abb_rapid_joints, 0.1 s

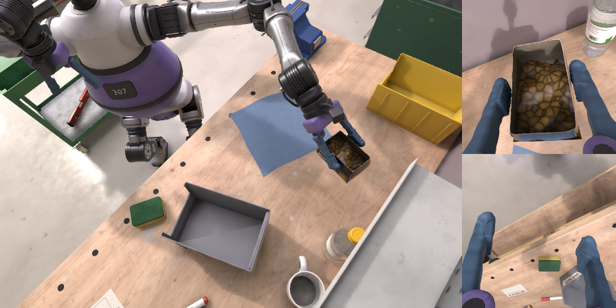R joints 127 5 -83 79 126 -105 81, 375 32 271, 0 0 -100, 0 100 0, 100. L joints 127 70 -122 70 -114 54 43, 610 700 177, 65 48 -59, 60 -80 0, 72. Torso joints 129. Camera 896 475 783, -46 -7 -89, 6 99 -11
T_ROB_R: MoveAbsJ [127.0,5.1,-83.2,79.4,125.5,-104.8,81.3], vmax, fine, tool0;
T_ROB_R: g_MoveTo 100.0;
T_ROB_L: MoveAbsJ [127.4,70.1,-121.9,70.3,-114.1,54.0,43.4], vmax, fine, tool0;
T_ROB_L: g_MoveTo 72.4;
Set_torso [128.8];

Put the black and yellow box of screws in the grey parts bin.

T_ROB_R: MoveAbsJ [127.0,5.3,-83.1,79.6,125.5,-104.7,81.4], vmax, fine, tool0;
T_ROB_L: MoveAbsJ [128.2,67.1,-120.9,75.0,-118.3,60.9,52.6], vmax, fine, tool0;
T_ROB_L: g_MoveTo 63.7;
